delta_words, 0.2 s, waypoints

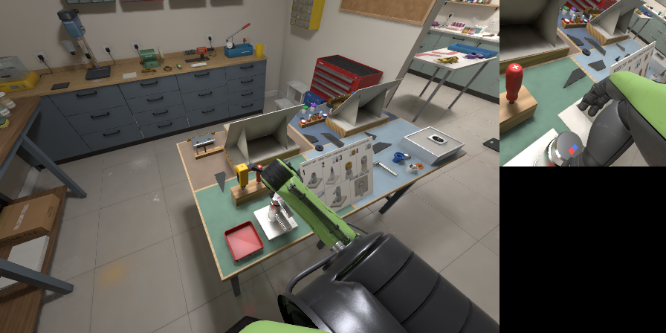R 109 570 439, -9 99 8, 64 0 77, 71, tips 15 4 124, 24 90 126, 6 90 125, -10 40 66. Base. Head -33 46. Camera 804, 0 72 70, 100 0 0

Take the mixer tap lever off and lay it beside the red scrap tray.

R down 15 ccw 2t500500500i500500500m500500500r500500500 B500500500 E501500
